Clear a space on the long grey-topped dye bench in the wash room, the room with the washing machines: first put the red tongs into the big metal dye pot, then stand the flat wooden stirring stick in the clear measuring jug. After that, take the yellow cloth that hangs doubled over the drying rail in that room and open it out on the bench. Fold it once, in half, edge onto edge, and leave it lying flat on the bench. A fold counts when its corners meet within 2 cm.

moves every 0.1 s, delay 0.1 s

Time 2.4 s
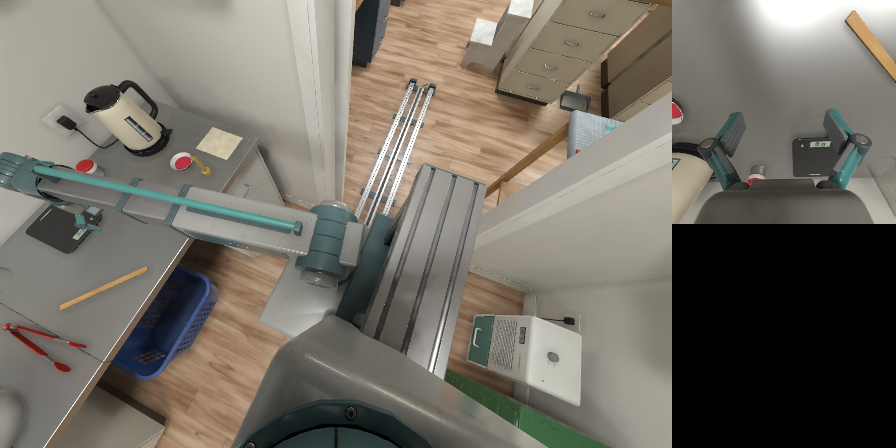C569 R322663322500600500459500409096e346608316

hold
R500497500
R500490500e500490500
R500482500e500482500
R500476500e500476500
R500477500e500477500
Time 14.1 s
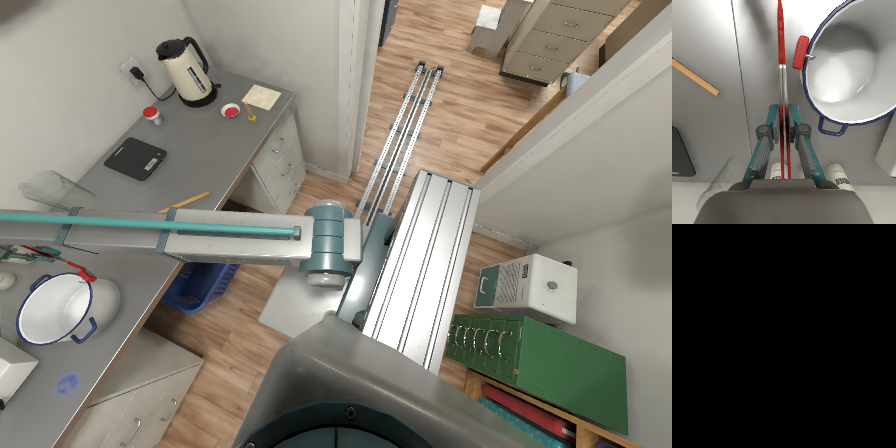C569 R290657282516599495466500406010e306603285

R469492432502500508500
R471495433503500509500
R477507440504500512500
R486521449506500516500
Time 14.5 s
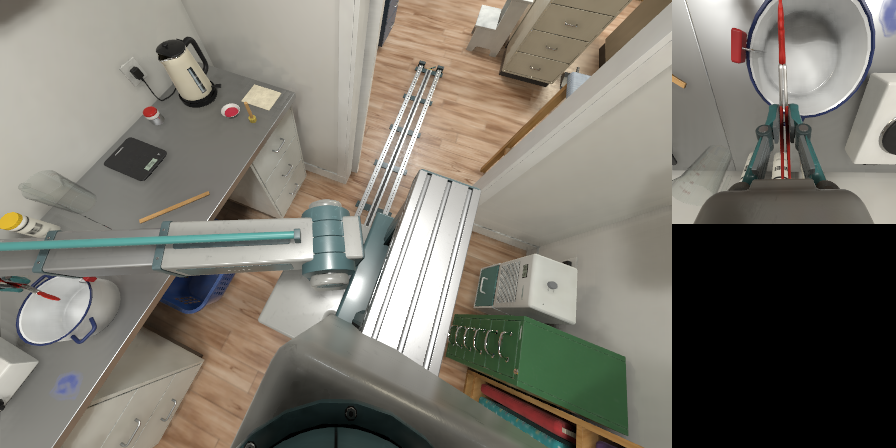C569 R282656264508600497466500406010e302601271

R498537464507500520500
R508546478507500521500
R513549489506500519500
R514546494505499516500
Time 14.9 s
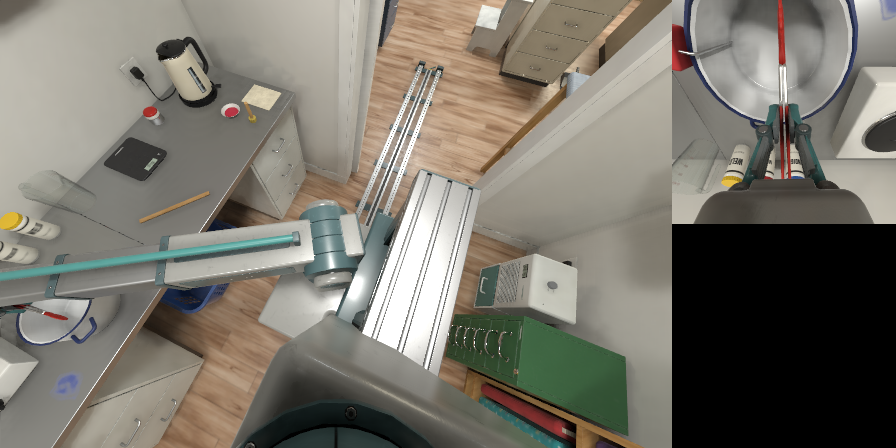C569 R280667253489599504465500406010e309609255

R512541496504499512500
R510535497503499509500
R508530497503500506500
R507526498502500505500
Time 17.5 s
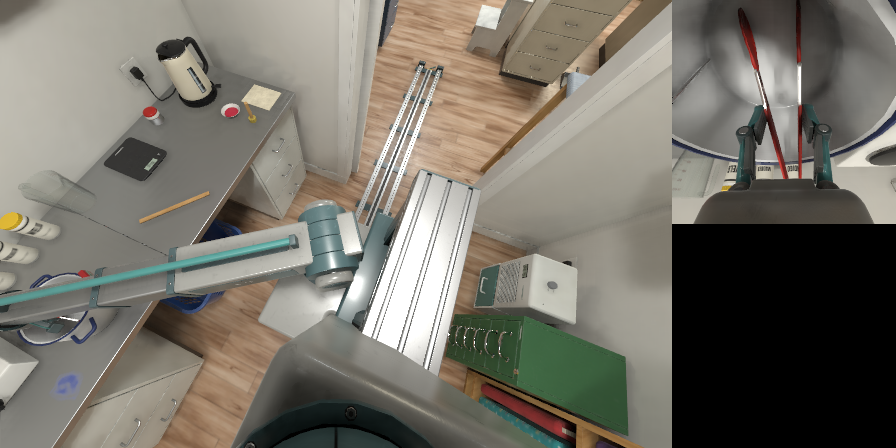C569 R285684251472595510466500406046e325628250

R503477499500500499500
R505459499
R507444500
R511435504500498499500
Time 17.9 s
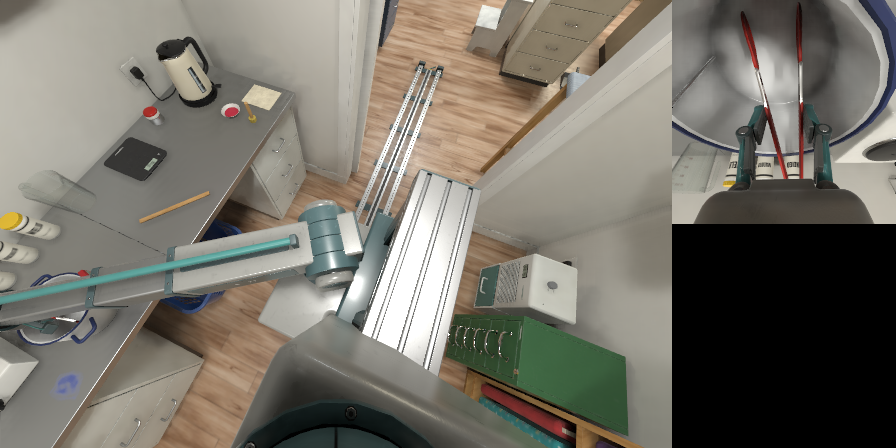C569 R286679251473596510466500406046e326624250

R516437513500495498500
R523452530500489496500
R530470546500484494500
R535485558500480492500
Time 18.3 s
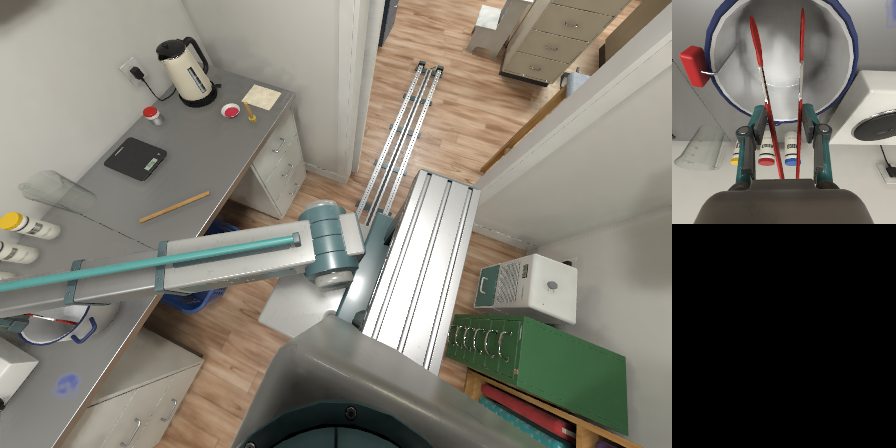C569 R291659256474596508472501404046e331605258

R538494563501479492500
R538497565501478492500
R538499565501478492500
R538500565501478491500
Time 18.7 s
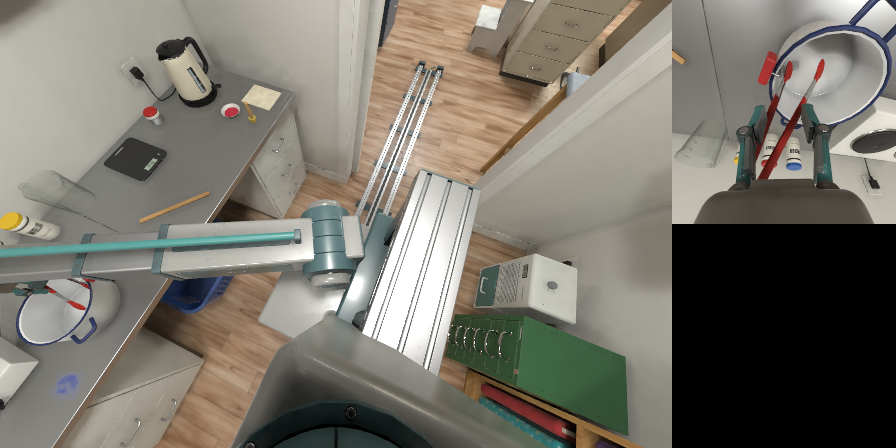C569 R303656275481598504495503400045e339603277

R538500565501477491500
R539500565501477491500
R539500566501478491500
R539502566501479492500
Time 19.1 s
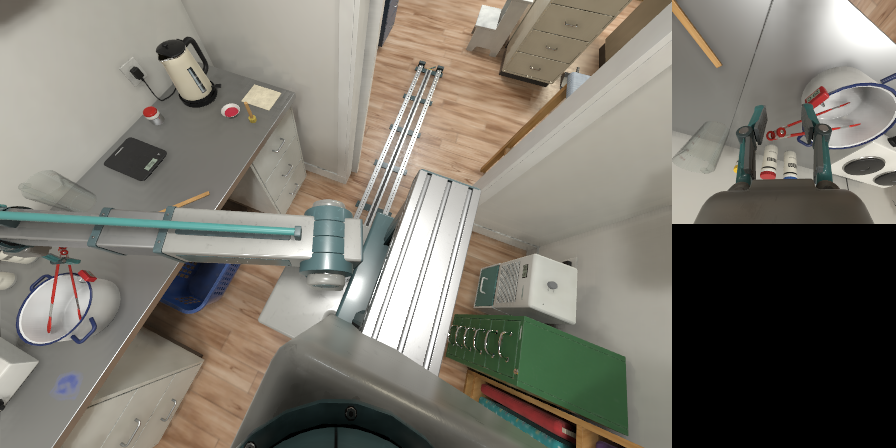C569 R314655294488599501516503401045e345601293

R538506566500481492500
R537512565500483493500
R536518564501486494500
R535525562501489496500
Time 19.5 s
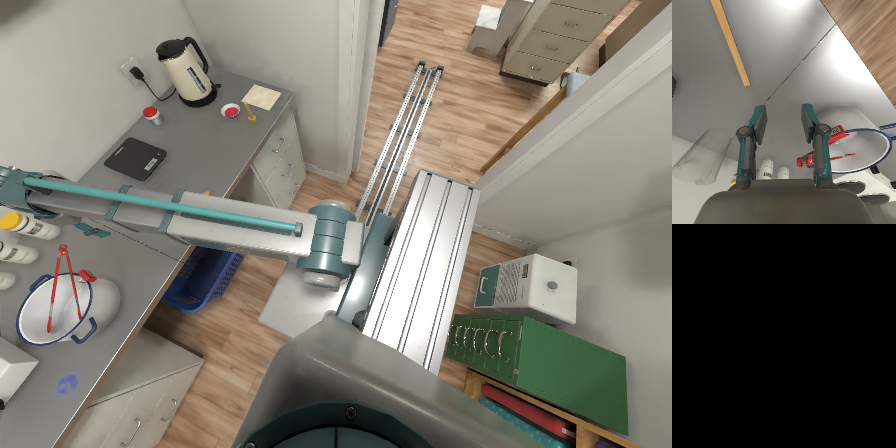C569 R324658313497600500537501407045e351603309

R533530560501493497500
R532535558
R530539556
R529540554
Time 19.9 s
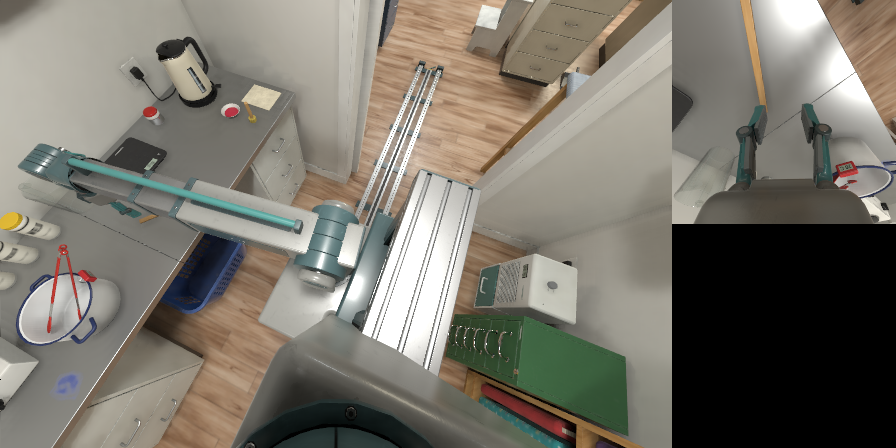C569 R335666332500600500546500411045e358611325

R527539551
R523532542
R517525532
R510515519
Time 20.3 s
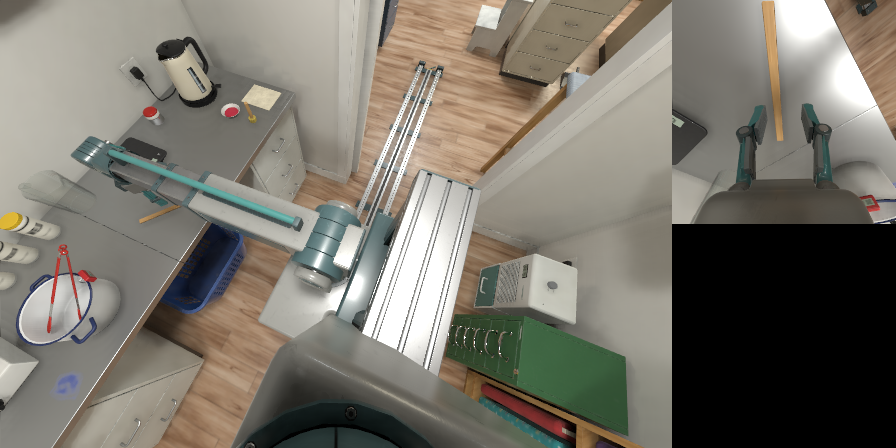C569 R345677350501600500546500411045e367620340

hold
hold
hold
hold
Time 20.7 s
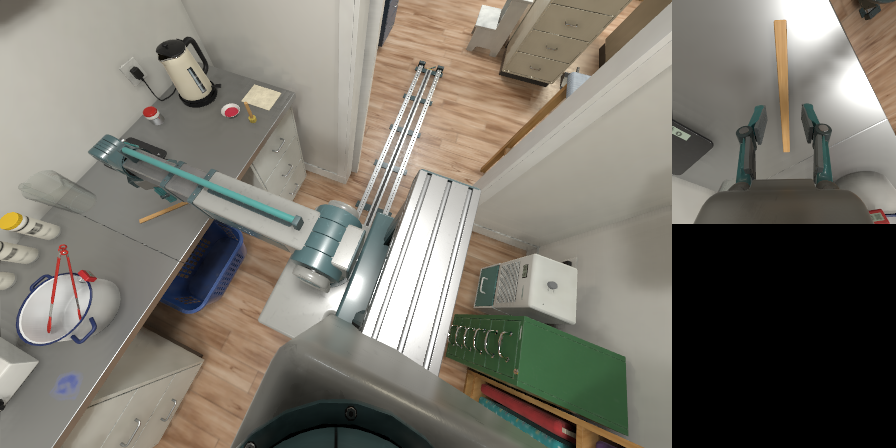C569 R347681354501600500546500411045e369623344

R499509500500499500503
R498519500500499500497
R497532499
R496539499500500501495
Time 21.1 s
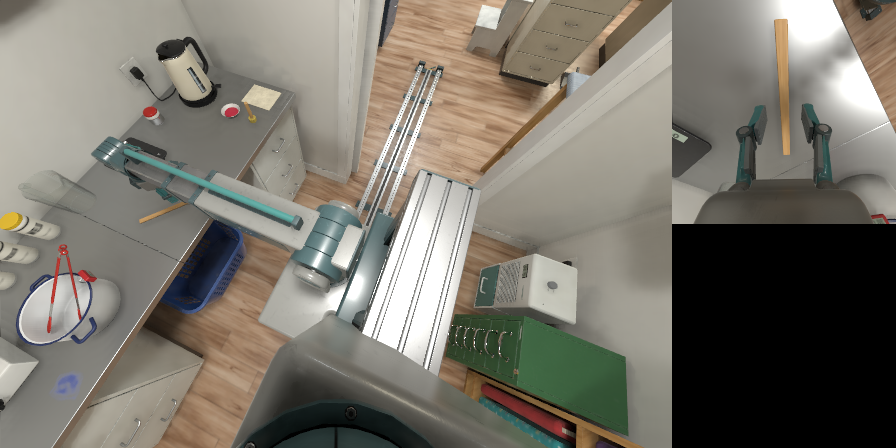C569 R345687352501600500547500412048e367628342

R496539499
R497534499500500501496
R498527500
R499522500
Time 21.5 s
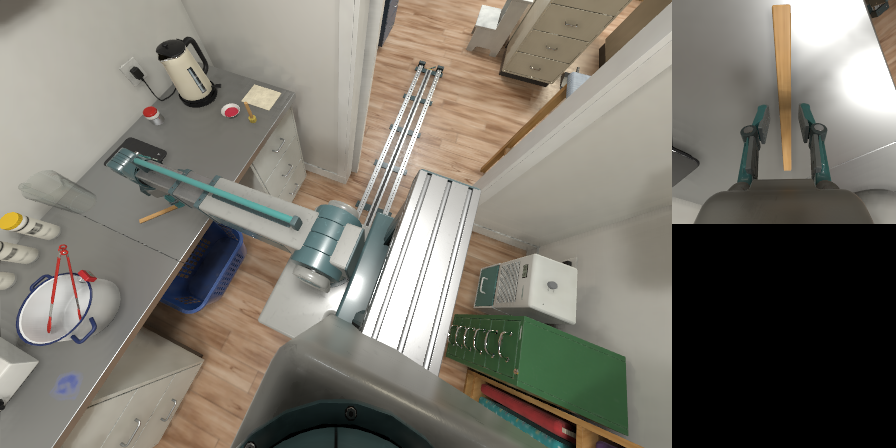C569 R344697352500600500547500412038e367636342

R500514500
hold
hold
R500501500500500500462
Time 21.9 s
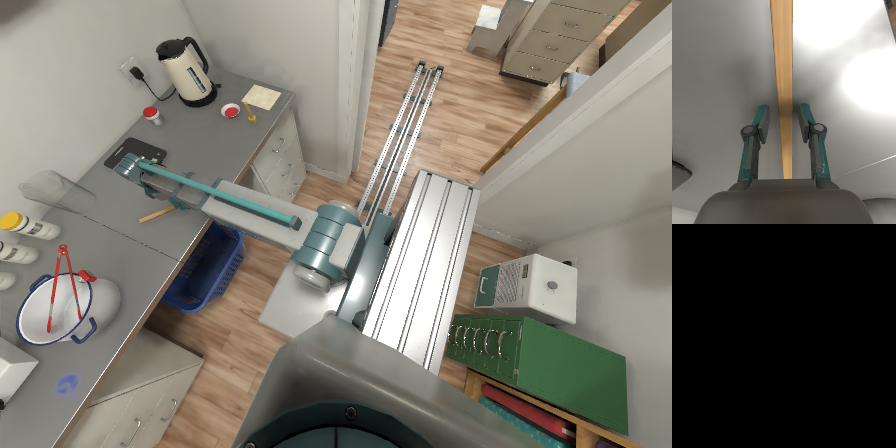C569 R346700354500600500546501411038e368639344

hold
hold
hold
hold
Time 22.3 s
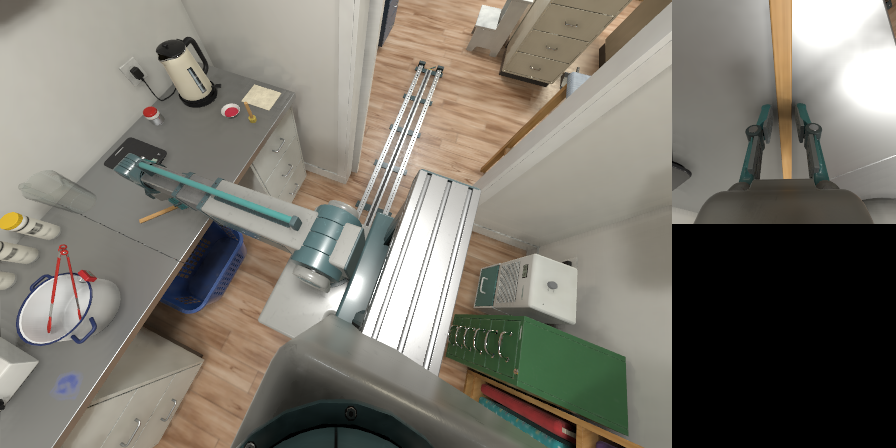C569 R346700354500600500546500411023e368639344

hold
hold
hold
R500490500
R499477500
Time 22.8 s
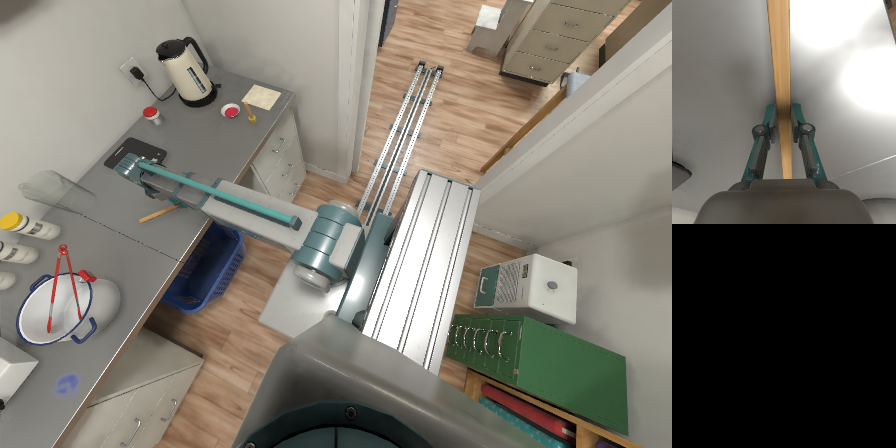C569 R344701352500600500547500412017e366640342

R498458501500499499500
R495445504502498498500
R487440509506494496500
R478441515511490494500
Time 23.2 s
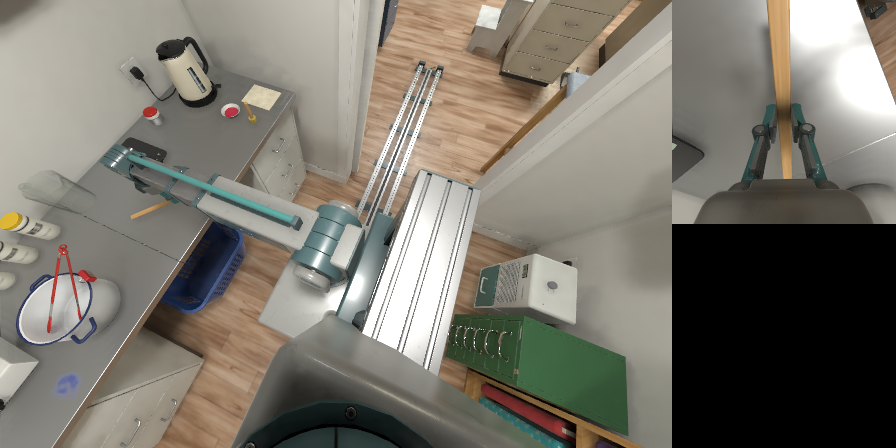C569 R343686353501600502549501413017e365628342

R471445518514487492500
R466448520517485491500
R463451519518484490500
R461452517518484490500
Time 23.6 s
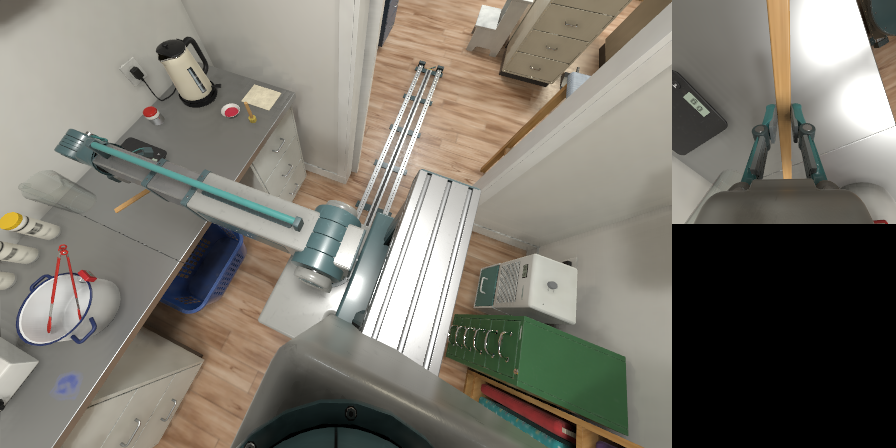C569 R333670359508598519562510422017e352615339

R460453515518484490500
R459453513518484490500
R459453511518484491500
R458454508518484491500
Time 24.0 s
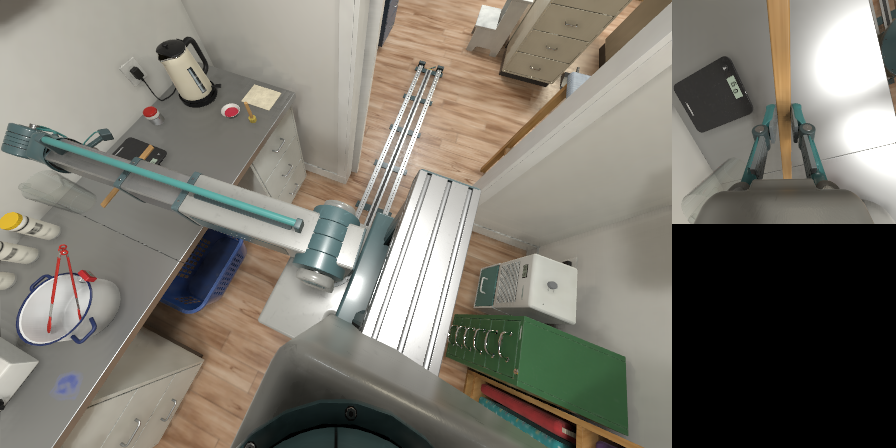C569 R322657363513592536574516434017e340608336

R458454506518484491500
R457455504518483490500
R456456503519483490500
R454457500519483490500
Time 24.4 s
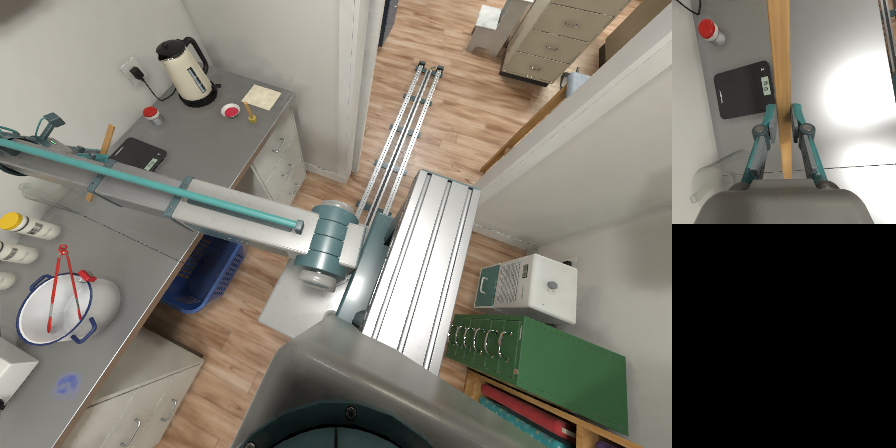C569 R309643365514582555586518452017e327600328

R451459499518484491500
R446462498518484491500
R440468499518484491500
R434474499518484491500
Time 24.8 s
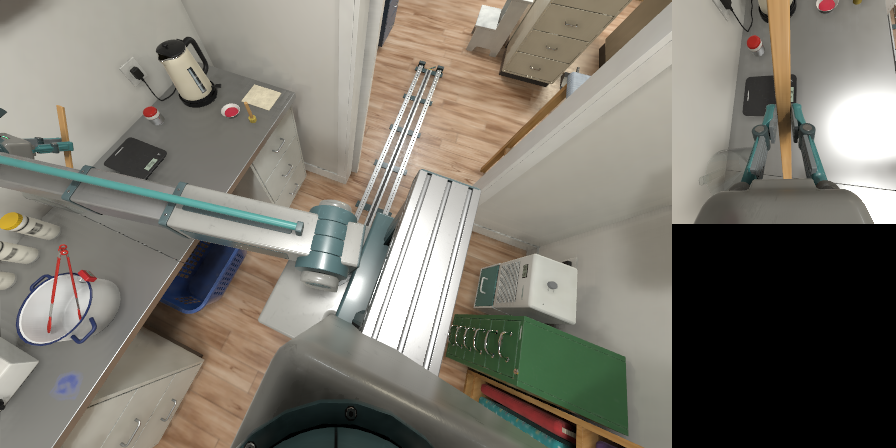C569 R294631365510569572594517471017e314595320

R430479500517484491500
R427484500516485492500
R425488500516485492500
R425491500515486492500
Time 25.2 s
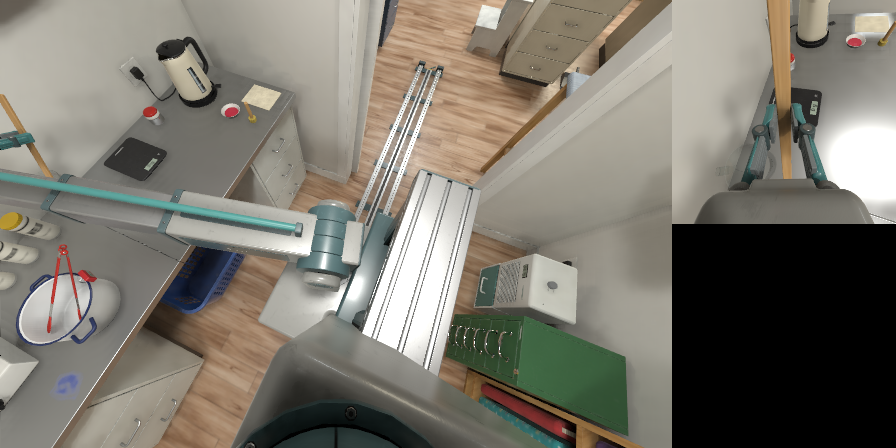C569 R270624364502552585599510491017e293597313

R426493499515486492500
R430495498514487493500
R442496498512489494500
R455497499509492496500
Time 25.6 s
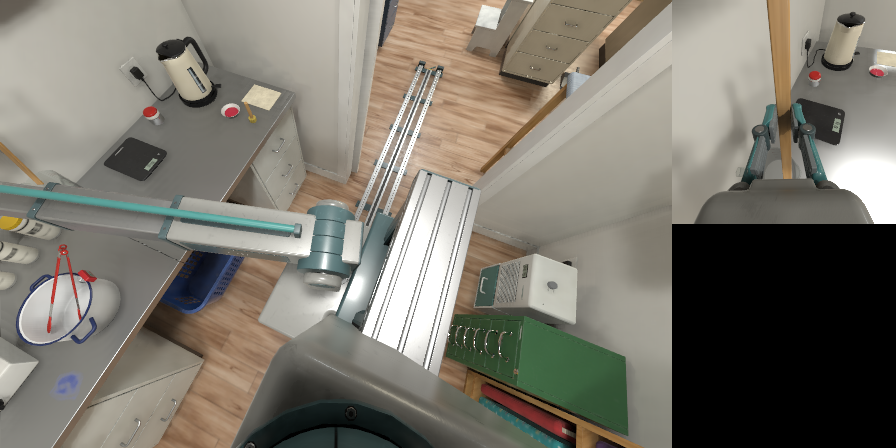C569 R250622364495540591600503504017e280600310

R472498499506495497500
R485499499
hold
R498500500500499500500
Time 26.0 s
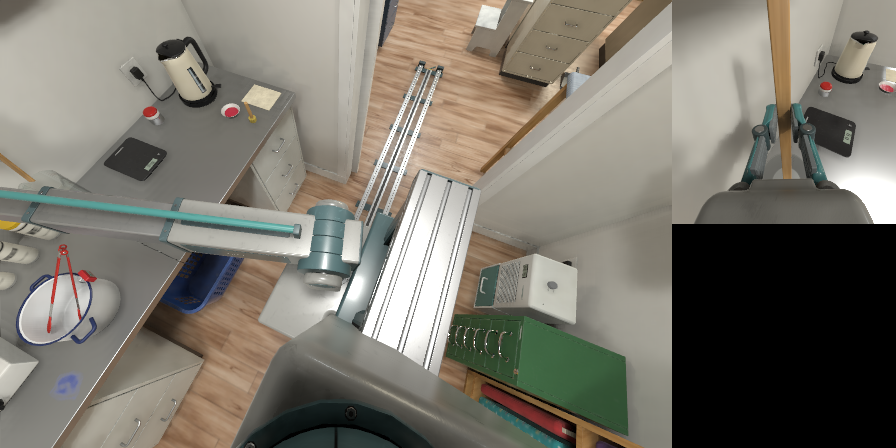C569 R241621364491534593599500510017e271603308

hold
hold
R500510499
R500520499499500500500
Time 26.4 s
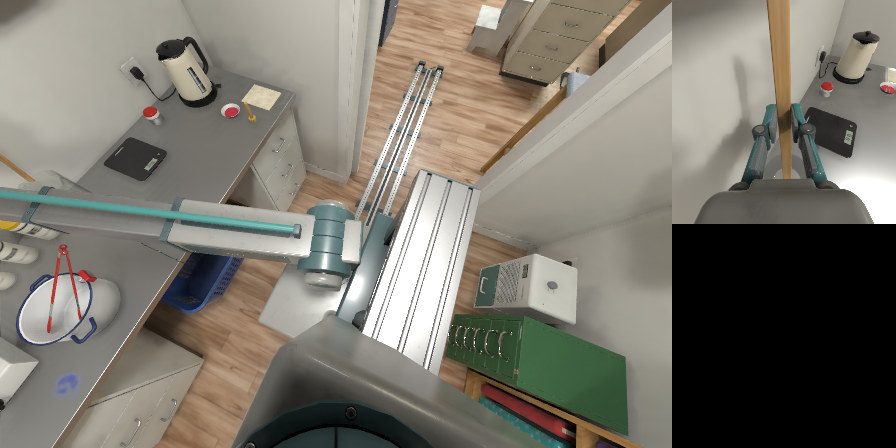C569 R241622364490534593599500511017e271604308

R500535498498500500500
R500544498497500500500
R501549497497500500500
R501550497497500500500
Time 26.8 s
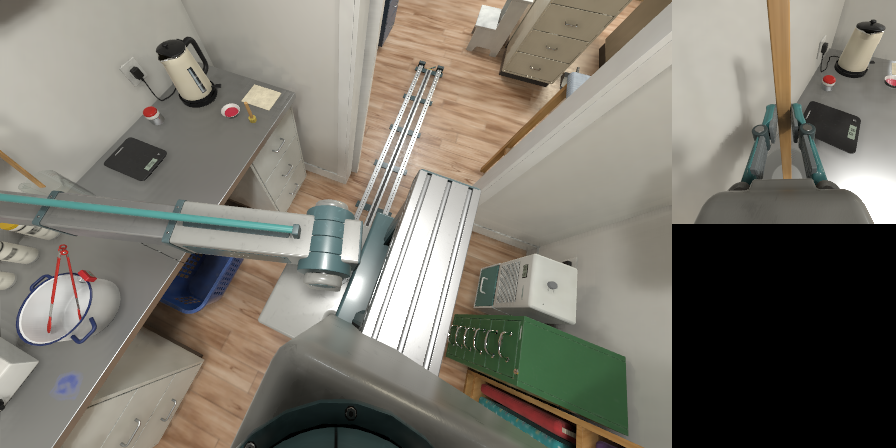C569 R241633363490537593599500511017e271613308

R500548496
R500545496498500500500
R501541496
R501538496
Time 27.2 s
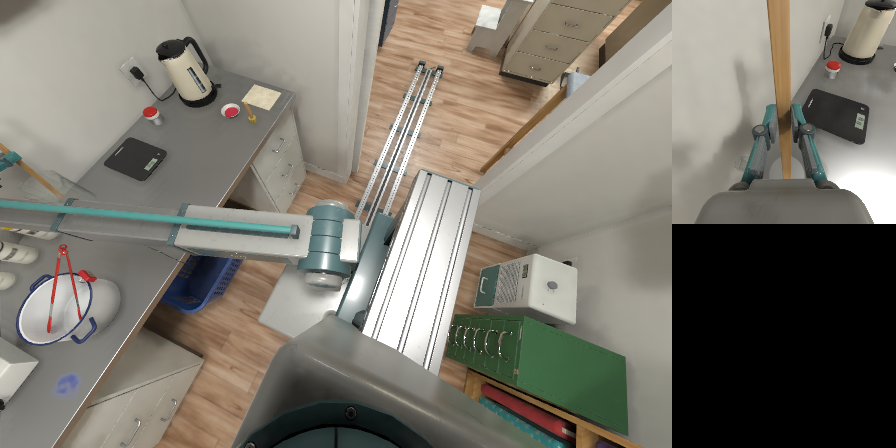C569 R241646362490538592599500511017e271623308

R501536496
R500534496
R500531496
R500527497
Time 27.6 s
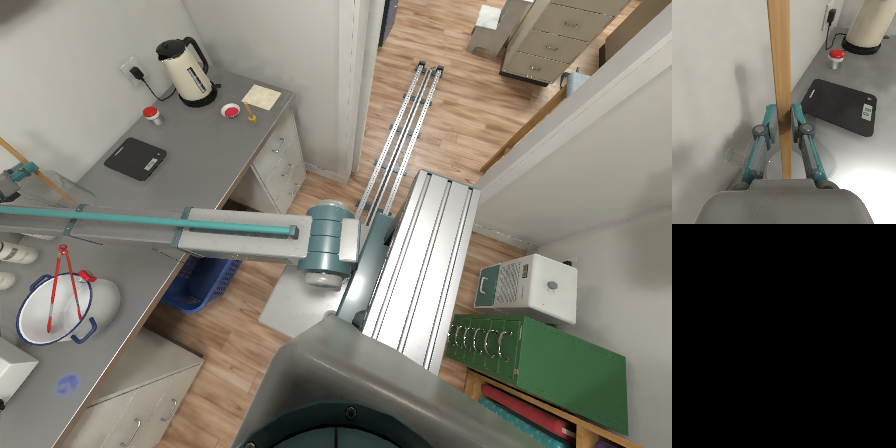C569 R241657361490539592599500511017e271632307

R500518498
hold
hold
hold
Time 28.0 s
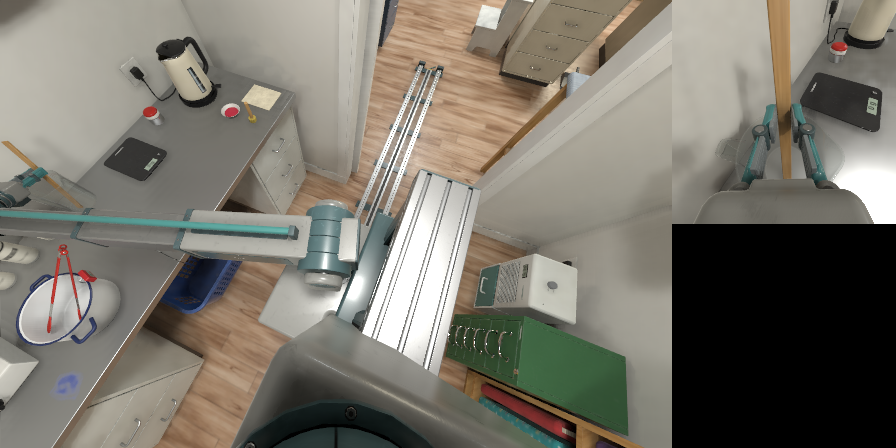C569 R241663360490539592599500511017e271639306

hold
hold
R500502500500500500523
hold
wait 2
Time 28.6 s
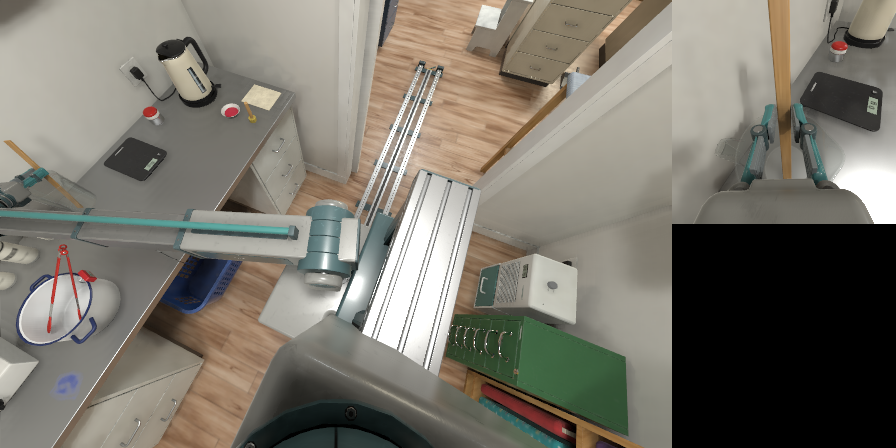C569 R241663360490539592599500511025e271639306

hold
hold
R501496495
R502491485
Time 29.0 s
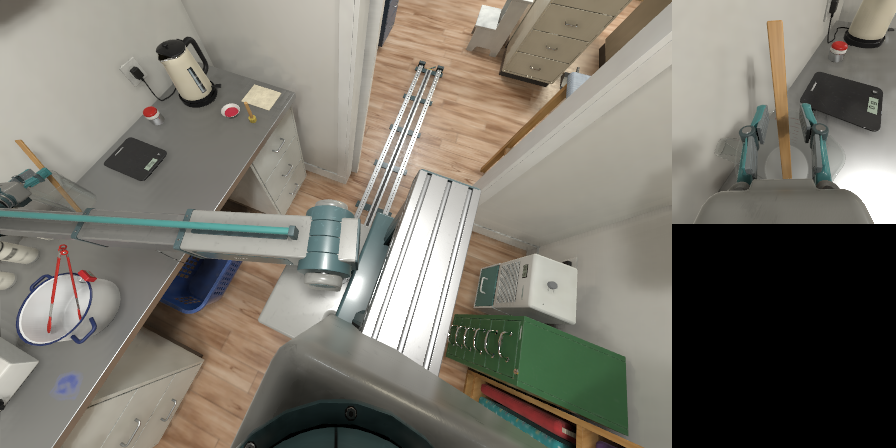C569 R241663360490539592599500511040e272639306

R504482471
R505474456499500500500
R511470450497500504503
R520470452494502511503
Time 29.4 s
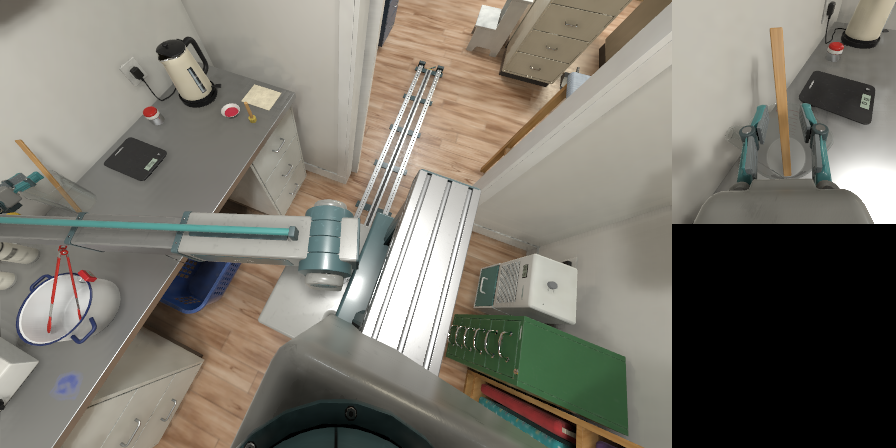C569 R243657349490539591599501511040e273633296

R530475462491504519495
R536480472488505525500
R539484480486506528490
R540486484486506529500
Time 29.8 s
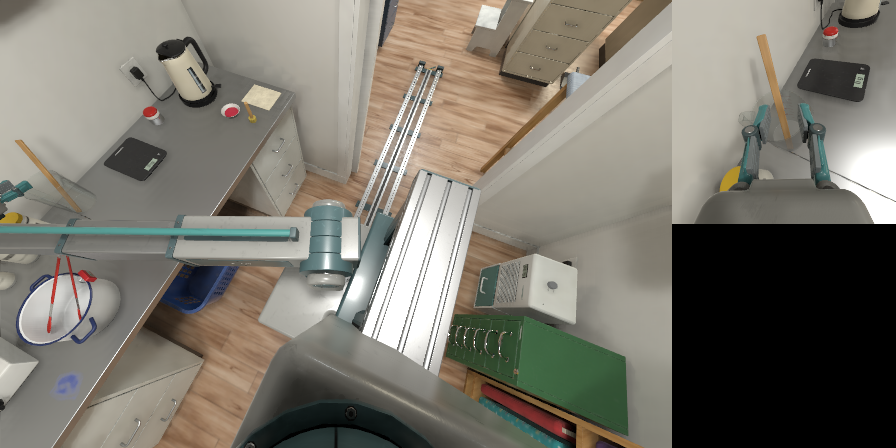C569 R251650339485545588598520506034e282625290

R539488485485506529500
R538488485485506529500
R534488484485507528500
R529489483484508528500
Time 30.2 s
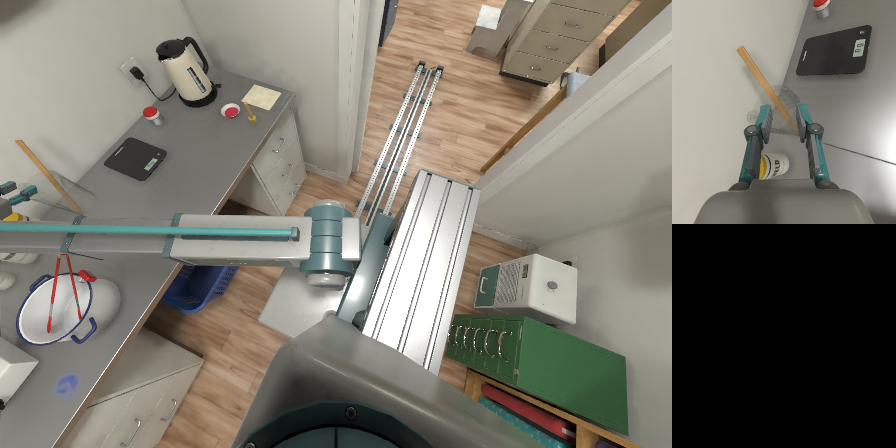C569 R263646335475552581587550495032e300617288

R523490482483508527503
R520490481482508526500
R519490480481508526500
R519490479481509526495
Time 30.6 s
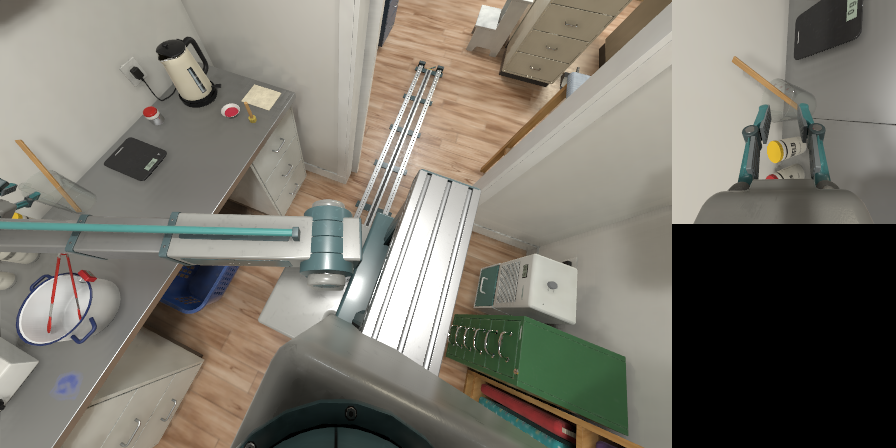C569 R271643329465558574568570477035e314612287

R518490479481509526500
R517490479480509525500
R517491478480509524500
R516493477478510523500
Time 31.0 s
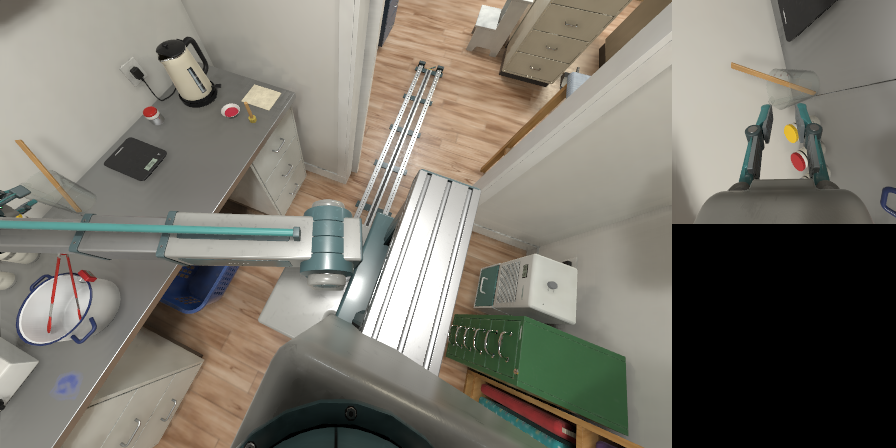C569 R276640323455562565544578456030e325607286

R516494476478510522500
R515494475477510522500
R515493475477510522500
R516493475477510522500
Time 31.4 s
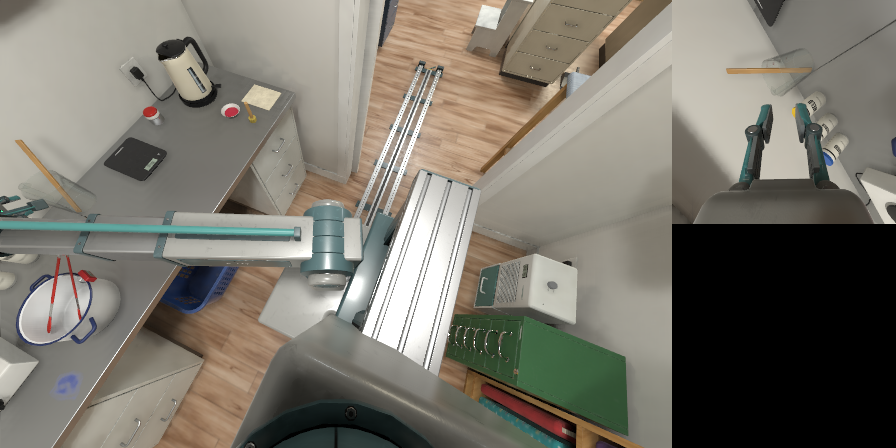C569 R282638314446564554517571432030e337603284

R516494475476510521500
R516496475476511520500
R516497474475511518500
R515498473474511517500
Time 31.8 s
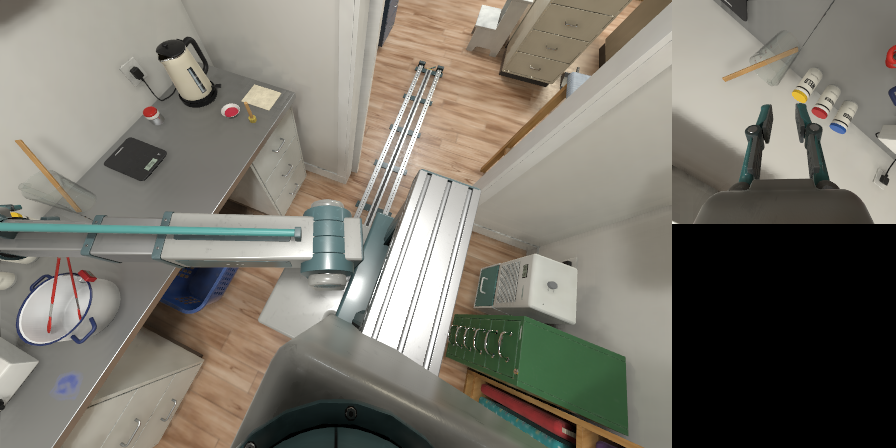C569 R286636307437564544494553415030e347602282

R516499472473511516500
R516499472472510516500
R516500472472510515500
R516500473473510515500
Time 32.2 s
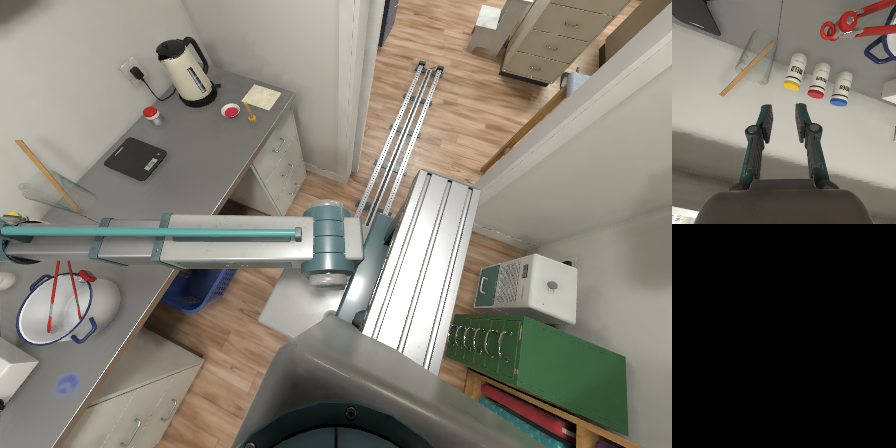C569 R291636299431564535479528406030e353602281

R516500473472511515500
R516500473472511513500
R517500473471511512500
R517500473470511511500
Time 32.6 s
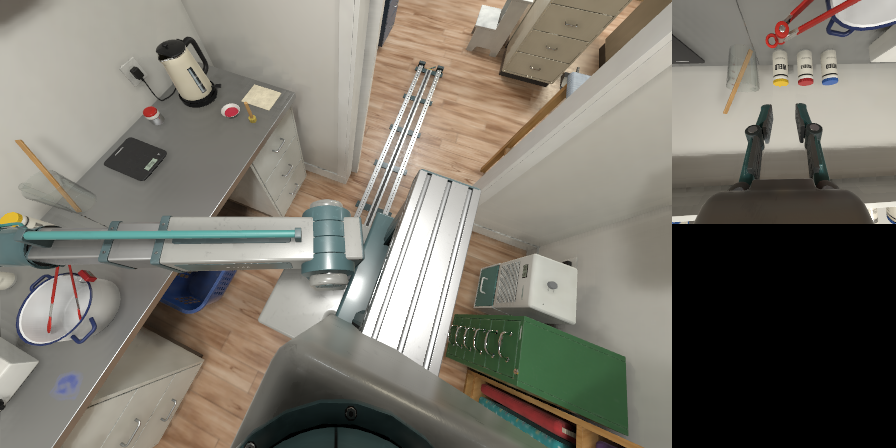C569 R296636291425562524466495406030e362603279

R517500472470510510500
R517500472470510510500
R517500473470510509500
R518499473470510509500
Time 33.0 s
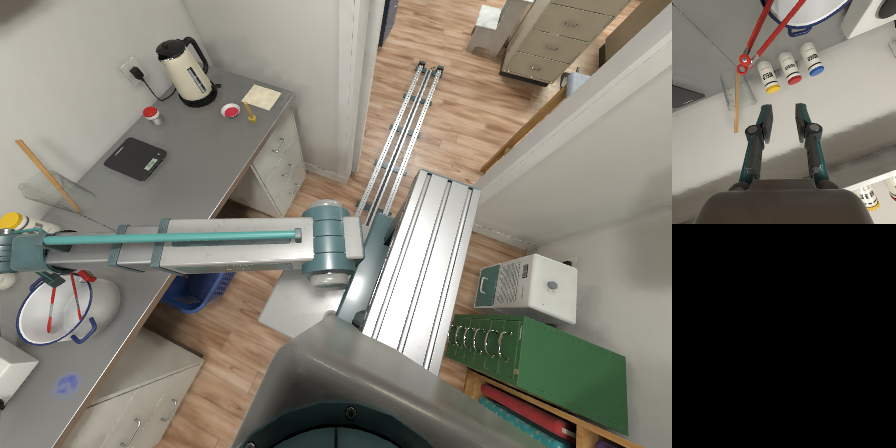C569 R301636282421559513458462417030e370604277

R518498474470510508500
R518497474469510507500
R518495475469510506500
R518494475468509505500
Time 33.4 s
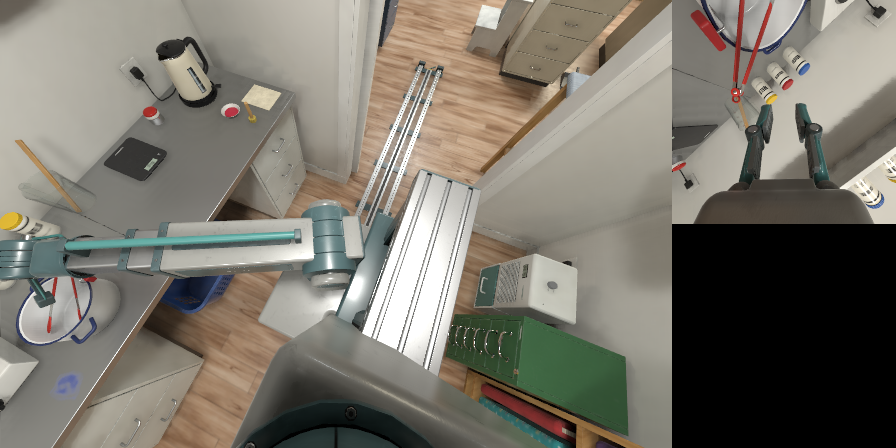C569 R307635274417555504454435439030e378606275

R519493475468509505500
R519493476468509505500
R518493473469508506500
R516493469471506509500
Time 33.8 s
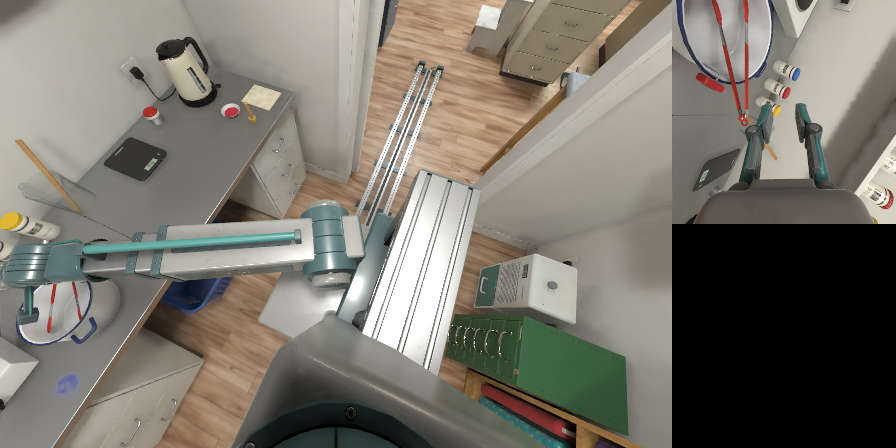C569 R312633267414550494454417469030e385607273

R511495460475502514500
R505497449482497520500
R502499441488493525500
R504499436491490529500
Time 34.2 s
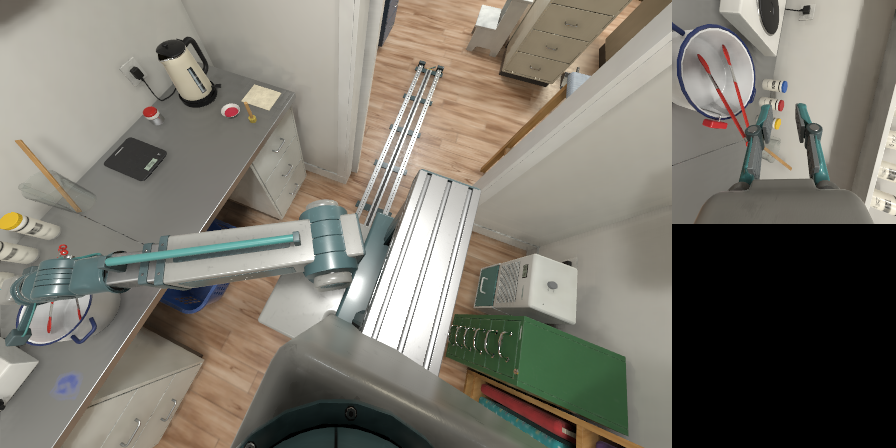C569 R316630254406531484470405494030e394613267

R511499436492489530500
R520497438492489531500
R529497440492490531500
R538496441491490531500
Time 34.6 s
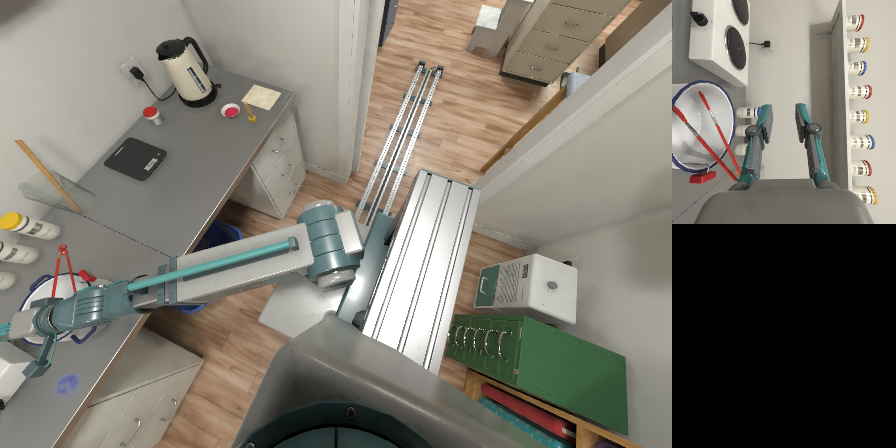C569 R319631235404502473498400500030e396626259

R546496445490490531500
R553496451489489530500
R558496458488489529500
R560497464489490527500
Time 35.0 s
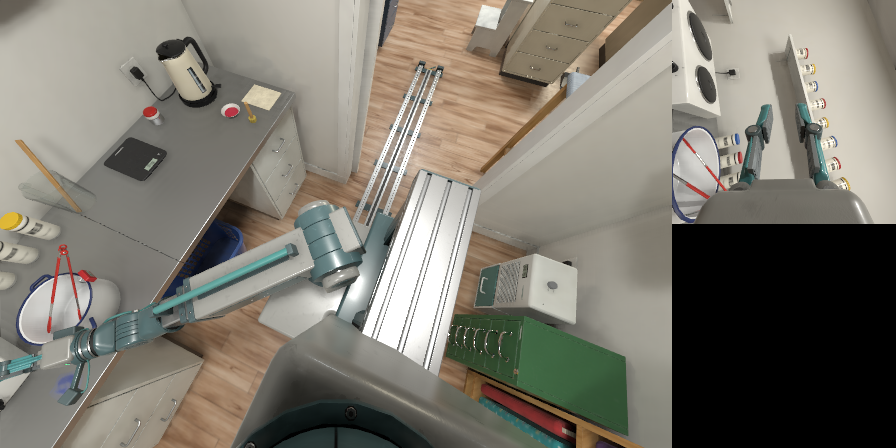C569 R332630219412469465529405512030e404640249

R555498472490491523500
R545499480492493518500
R531500487494495512500
R518500493497497507500
